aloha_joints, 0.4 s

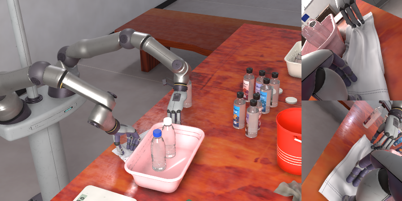R joints -16 64 62 20 48 -88, 599 12 17, 6 -1 -100, 1 100 -1, 27, tips 16 30 137, 24 73 138, 6 74 138, -14 74 134. L joints 11 59 52 20 57 -94, 646 290 17, 9 3 -100, -34 94 0, 28, tips 16 -29 137, 25 -74 138, 5 -73 137, -14 -75 134. Camera 1712 -996 1096, -60 63 -49, 75 66 -6
[0.190, 1.023, 0.906, 0.344, 1.003, -1.647, 0.27, 0.016, -0.029, 0.137, 0.025, -0.074, 0.138, 0.005, -0.073, 0.137, -0.014, -0.075, 0.134, -0.280, 1.120, 1.074, 0.355, 0.843, -1.536, 0.26, 0.016, 0.030, 0.137, 0.024, 0.073, 0.138, 0.006, 0.074, 0.138, -0.014, 0.074, 0.134]

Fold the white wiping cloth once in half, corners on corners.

[0.192, 1.060, 0.841, 0.330, 1.029, -1.633, 0.28, 0.016, -0.028, 0.136, 0.024, -0.075, 0.138, 0.005, -0.074, 0.137, -0.014, -0.075, 0.134, -0.289, 1.101, 1.084, 0.341, 0.849, -1.519, 0.31, 0.016, 0.028, 0.137, 0.025, 0.079, 0.139, 0.005, 0.075, 0.138, -0.014, 0.075, 0.134]
